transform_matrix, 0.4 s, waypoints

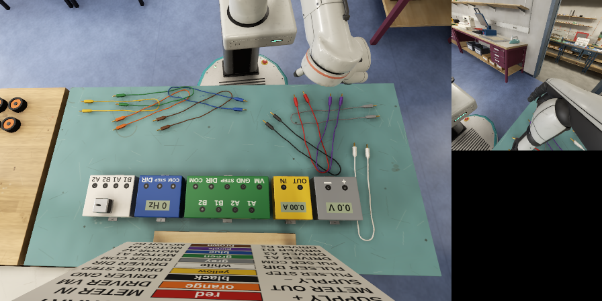R 456 181 188, -41 -10 -91, -23 97 0, 91, tips 21 -12 176, 21 139 179, 9 62 105, -14 57 94, -30 55 85. Base. Camera 896 -118 774, -32 -2 -95, 7 100 -5
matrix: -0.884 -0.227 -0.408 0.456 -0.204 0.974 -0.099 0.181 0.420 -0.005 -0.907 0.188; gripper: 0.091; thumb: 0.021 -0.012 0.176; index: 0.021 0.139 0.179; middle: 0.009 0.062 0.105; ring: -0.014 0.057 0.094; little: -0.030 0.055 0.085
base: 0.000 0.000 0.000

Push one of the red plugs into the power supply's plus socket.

matrix: -0.885 -0.226 -0.408 0.457 -0.203 0.974 -0.099 0.180 0.420 -0.004 -0.908 0.159; gripper: 0.070; thumb: 0.021 0.002 0.177; index: 0.021 0.121 0.178; middle: 0.008 0.062 0.106; ring: -0.015 0.057 0.095; little: -0.029 0.055 0.085
